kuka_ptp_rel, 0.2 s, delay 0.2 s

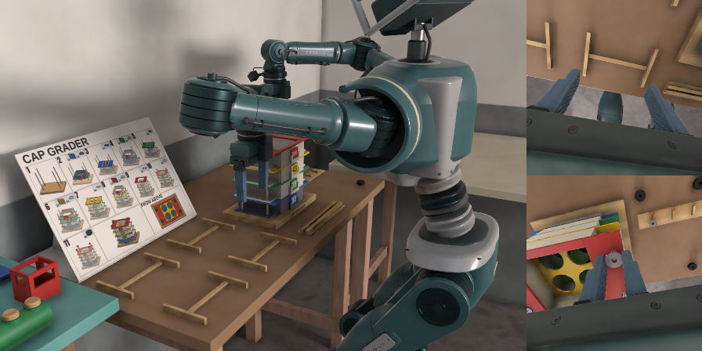R joints 104 41 -94 99 -78 94 -123, 465 -178 225, -1 0 -100, 1 -100 0, 21. L joints 110 54 -108 133 -82 81 -104, 326 183 162, 0 0 -100, -1 -100 0, 84. Torso joints 335. Base. Camera -259 1159 584, 47 -82 -32, -87 -49 0

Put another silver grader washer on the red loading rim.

R: PTP_REL {A1 -0.08, A2 0.04, A3 -0.03, A4 0.10, A5 -0.06, A6 -0.08, A7 0.06}
R: GRIP(16.0)
